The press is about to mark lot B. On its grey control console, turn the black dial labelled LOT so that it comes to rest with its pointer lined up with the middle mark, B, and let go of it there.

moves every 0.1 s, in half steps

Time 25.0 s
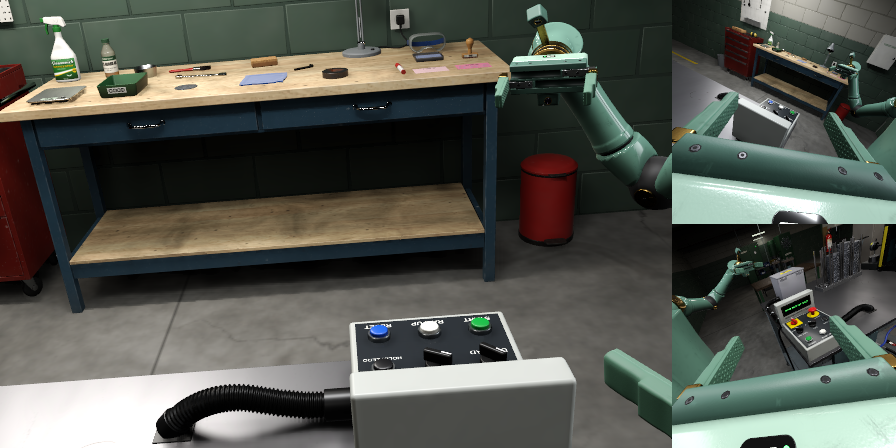C525 R565568495466513407406505534110e625618532 L545560338462507592592494539110e629592286

R500500500500500500494
R497502492503500499500
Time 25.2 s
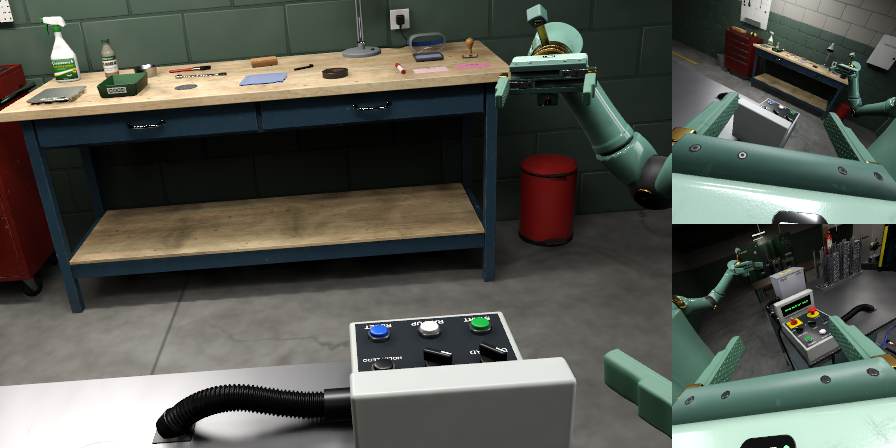C525 R565569495466513407406505534104e625618532 L545560338462507592592494539110e629592286

R487508481508502497490
R473516459516504494500
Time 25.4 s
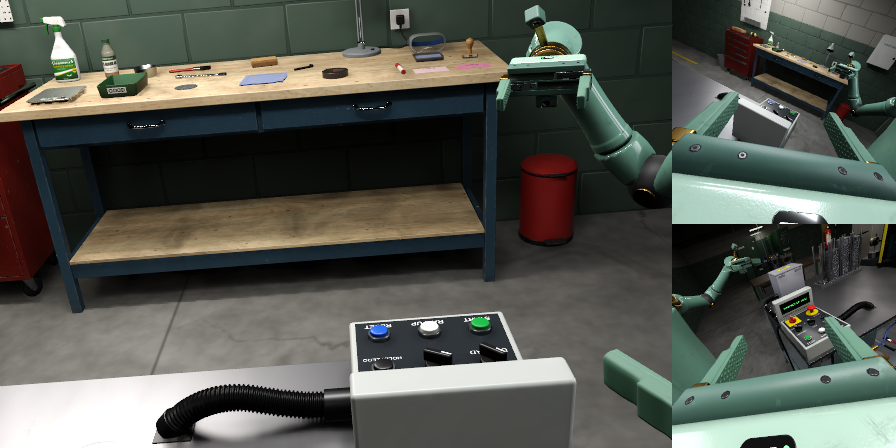C525 R563570492466517408407505535099e625618532 L544560338462507592592494539110e629592286

R456526438526508492494 L503498499
R445534422530508492500
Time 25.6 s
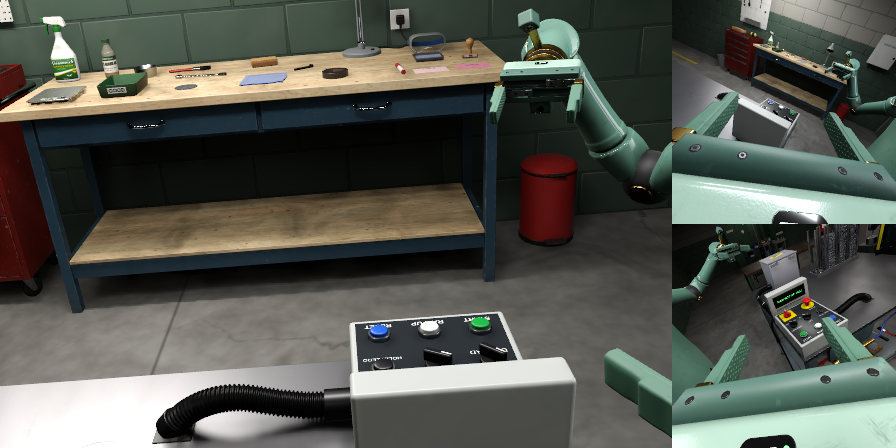C525 R558573485464527411408504538093e622616532 L545560338462507592592494539110e629592286

R442536416528508491494e451478493
R439538413527508490500e442480482 L500500500
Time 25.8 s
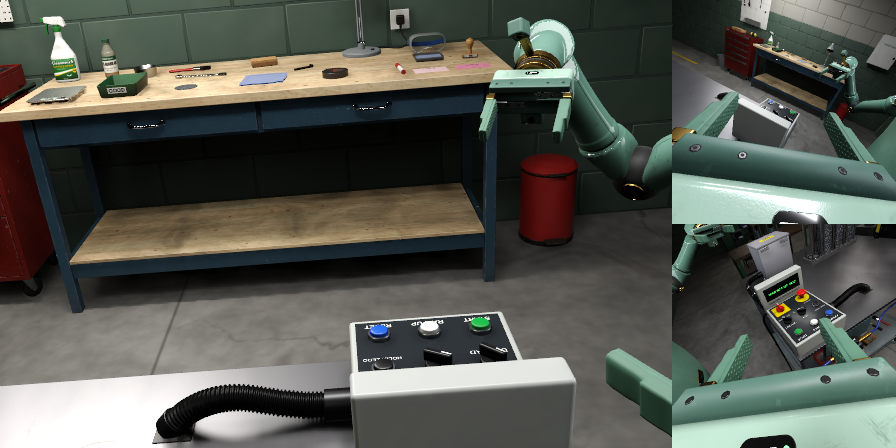C525 R552577476464537415409504541087e617613532 L545560338462507592592494539110e629592286

R440538411526508492494e438478476
R442540412523508493500e439480470
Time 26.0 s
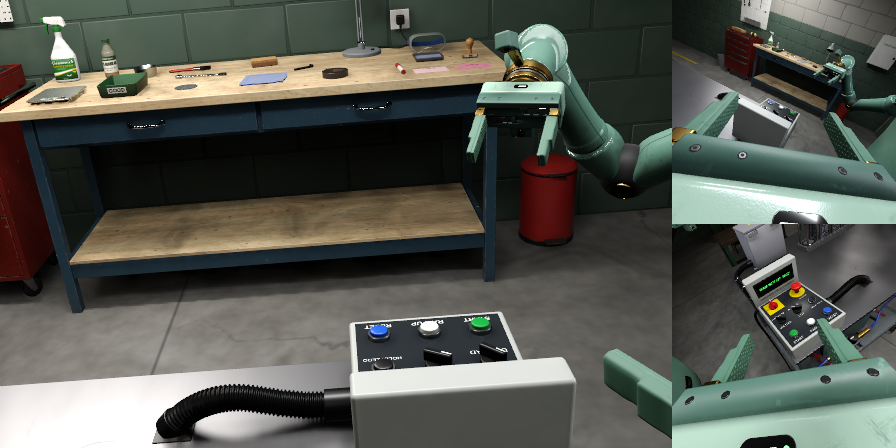C525 R545581467463546419410503543081e611611530 L545560338462507592592494539110e629591286

R442540414520508494495e439486461
R442542414518506495500e440490453
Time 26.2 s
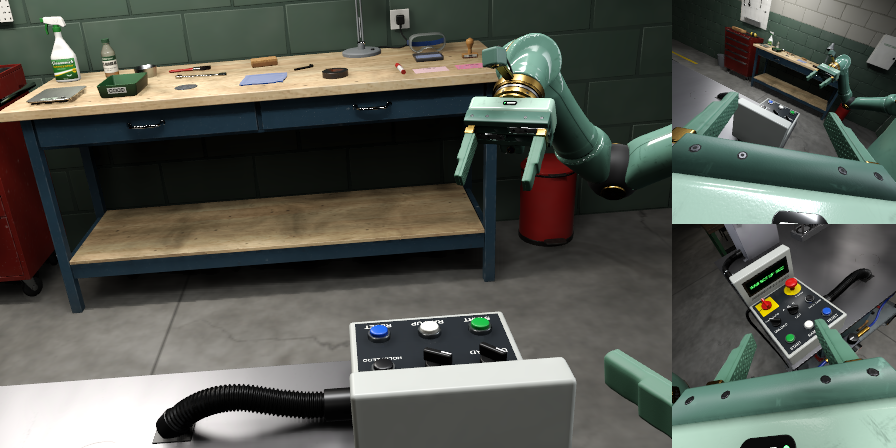C525 R539586458462552423411502545076e604609526 L545560338462507592592494539110e629592286

R442542414515504496494e444492446
R444546415512504497500e450498442
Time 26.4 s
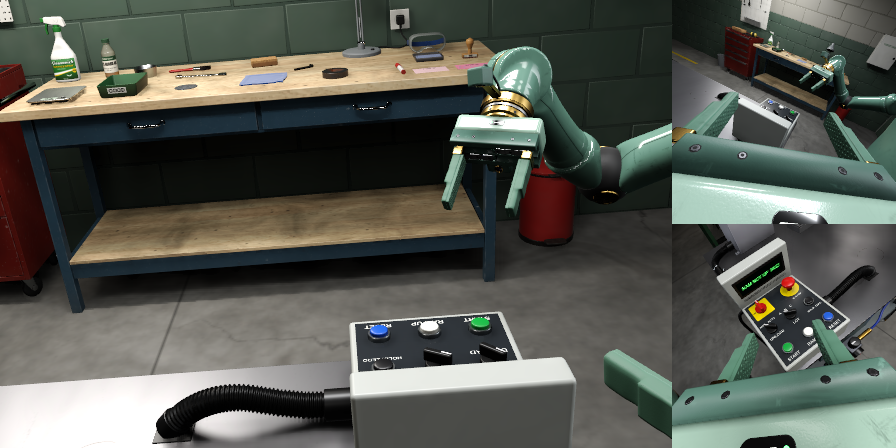C525 R533591449463557427411502546070e598608520 L545560338462507592592494539110e629591286

R444548415510504498494e457502436
R446554416509504500500e463508432
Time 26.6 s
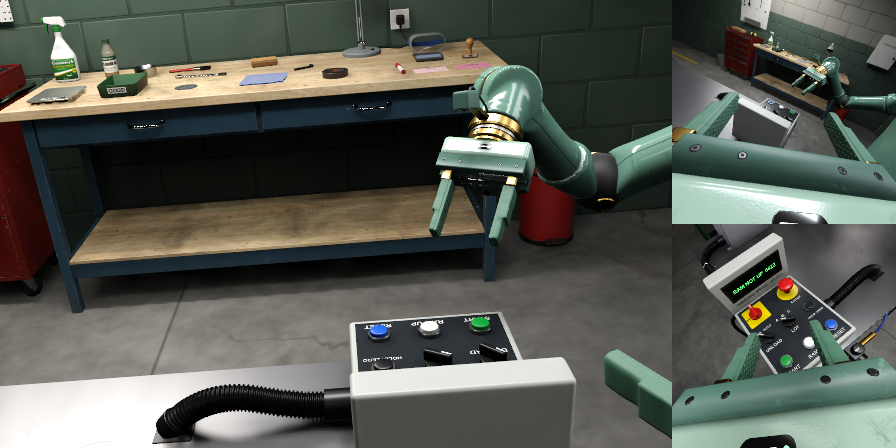C525 R527596440462559429412501547064e593608514 L545560338462507592592494539110e629592286

R451558420506502501494
R460558433504502500500
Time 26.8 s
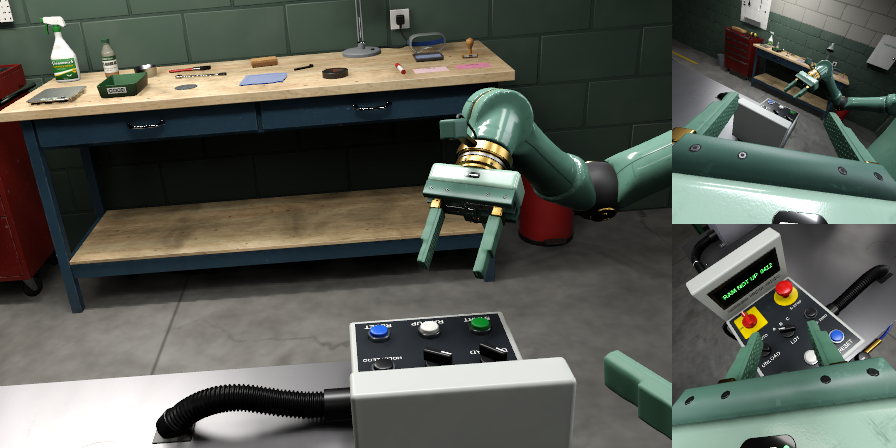C525 R522602432462561430412500548058e590609507 L545560338462507592592494539110e629592286

R468554450503502499494
R480544467
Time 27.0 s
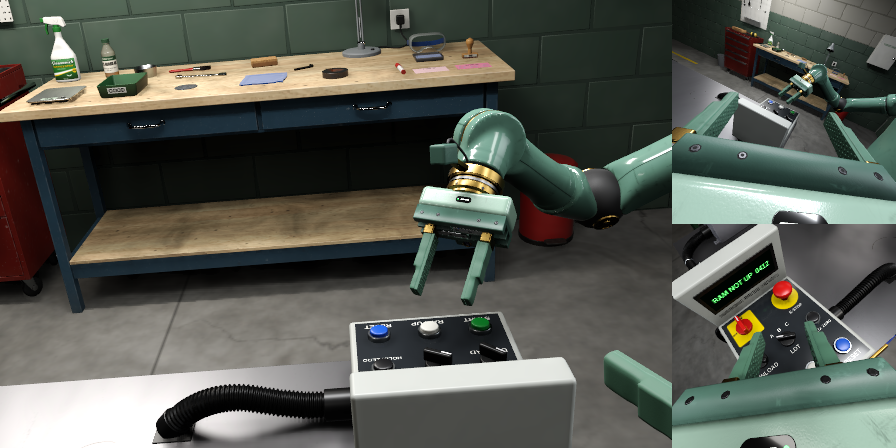C525 R519608427462562431412500548052e589611502 L545560338462507592592494539110e629592286

R489532480
R495516491
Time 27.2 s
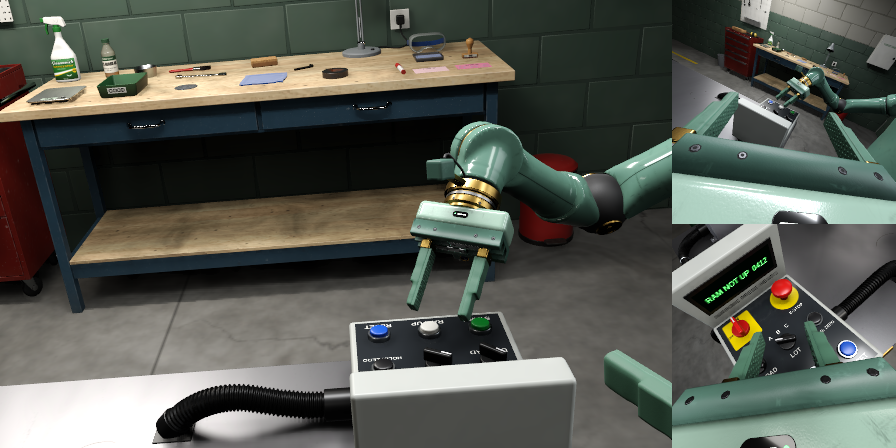C525 R518611426462562431412500548052e589612500 L545560338462507592592494539110e629592286

hold
hold
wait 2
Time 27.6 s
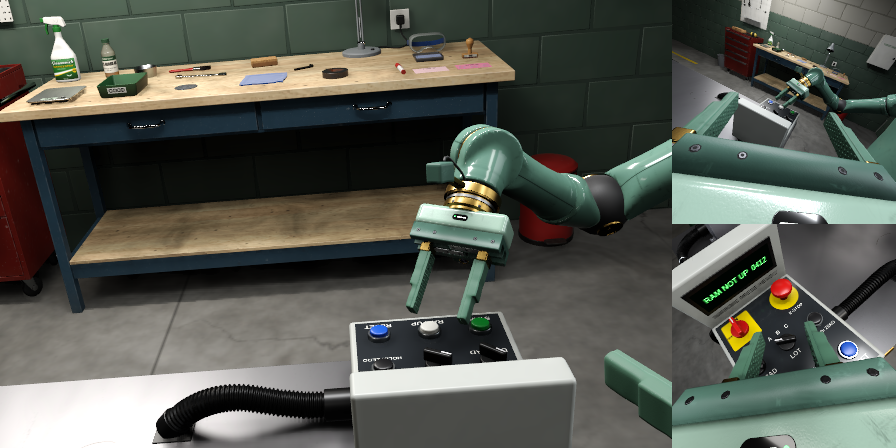C525 R518611426462562431412500548052e589612500 L545560338462507592592494539110e629592286

hold
R502498501
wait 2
R500502500
R499516493
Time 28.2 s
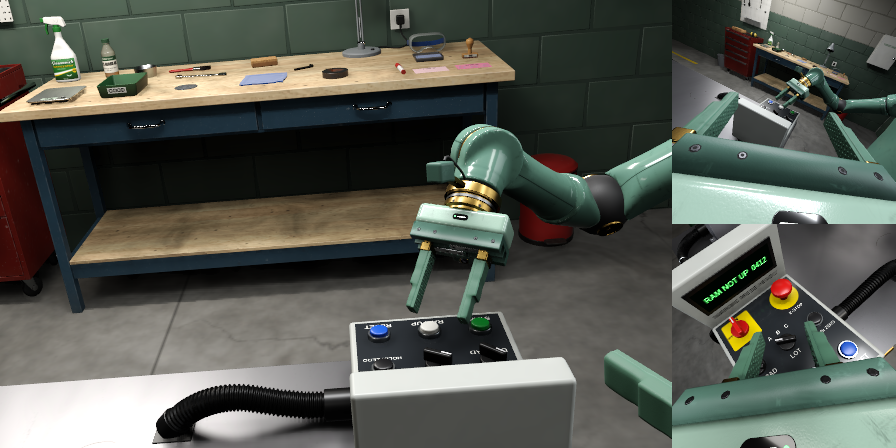C525 R518611426462562431413500548052e589612500 L545560338462507592592494539110e629592286

R500532487
R498544479
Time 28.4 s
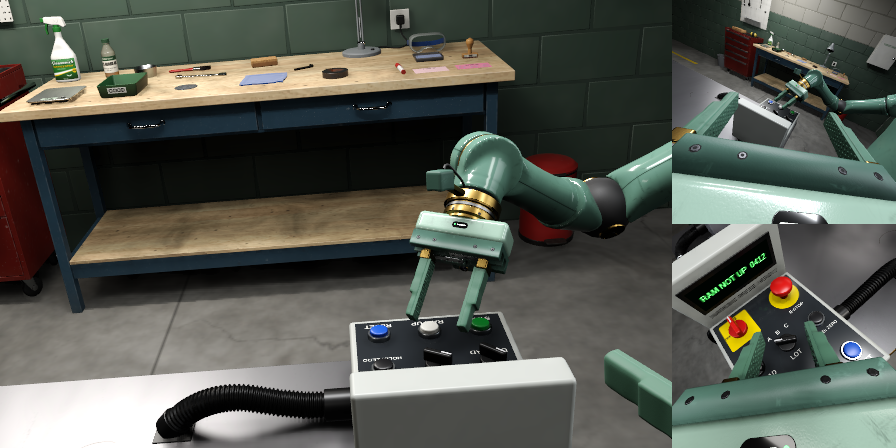C525 R518614424462562431412500548052e590614499 L545560338462507592592494539110e629592286

R498546479500502500500e514526478
R498534486
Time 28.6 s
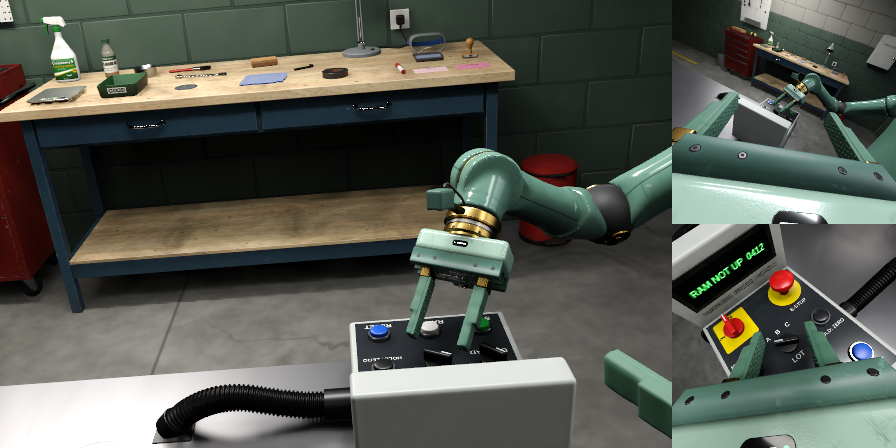C525 R517619422462562431413500549052e591616496 L545560338462507592592494539110e629592286

R500522491
R502510496
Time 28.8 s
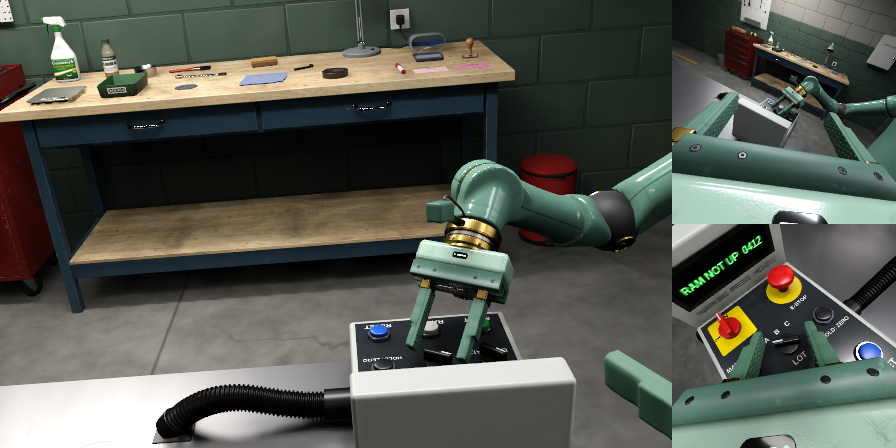C525 R517622421461562431413500549052e592617495 L545560338462507592592494539110e629592286

hold
hold
